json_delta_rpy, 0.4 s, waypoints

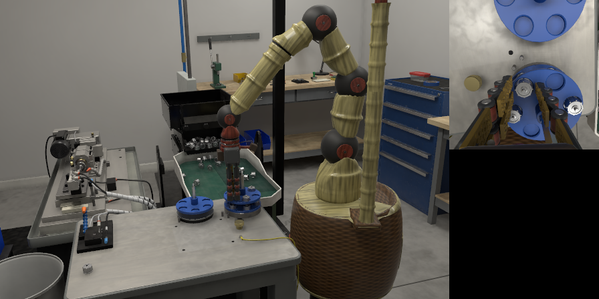R 408 53 89, 0 0 -100, 23 -97 0, 35. Base. Camera 275 1406 690, 11 -95 -31, -99 -10 -4

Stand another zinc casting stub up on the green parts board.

{"arm": {"position": {"x": 27.9, "y": -52.7, "z": 26.1}, "rotation": {"roll": -2.9, "pitch": 1.2, "yaw": 7.8}}, "base": {"forward": 0.5, "left": 0.4, "turn_left": 0.0}}
